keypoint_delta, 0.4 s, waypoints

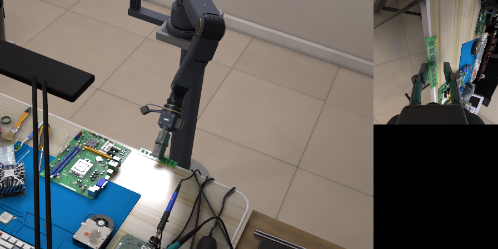R 36 1279 1197, -24 68 -69, -29 -73 -62, 36. Camera 1296, 7 69 72, 100 -10 0

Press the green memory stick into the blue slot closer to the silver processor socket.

R512513508473480482479470493
